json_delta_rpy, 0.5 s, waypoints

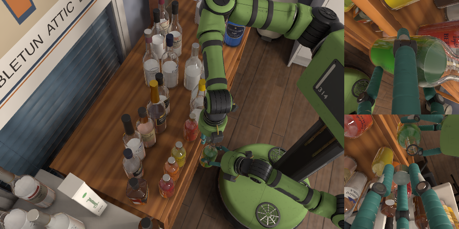R 434 -106 238, 1 0 -100, -77 64 -1, 25. L 406 -86 77, 37 -63 -68, 34 -59 73, 65. Camera 682 211 1071, -17 -46 -87, -94 35 0

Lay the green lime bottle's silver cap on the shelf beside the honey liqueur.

{"right": {"position": {"x": 111.6, "y": -66.1, "z": 100.0}, "rotation": {"roll": -1.9, "pitch": -2.3, "yaw": -30.3}, "grip": 0.00}, "left": {"position": {"x": -0.3, "y": 0.3, "z": 1.2}, "rotation": {"roll": -0.1, "pitch": -0.1, "yaw": 0.0}, "grip": 0.55}}
